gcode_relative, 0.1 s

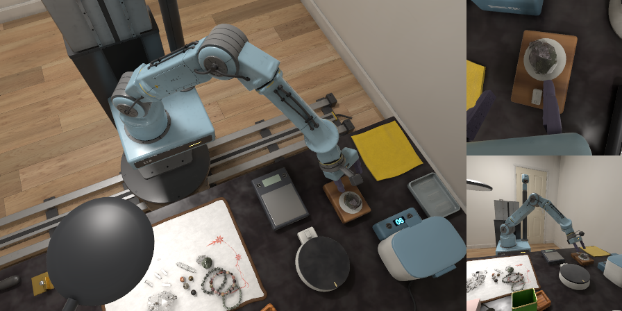R 569 461 64, 59 23 -77, 36 -93 -1, 72. Camera 746 44 970, -39 17 -91, 39 92 0

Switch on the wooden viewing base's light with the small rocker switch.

G91 G1 X-3.7 Y5.2 Z-2.0
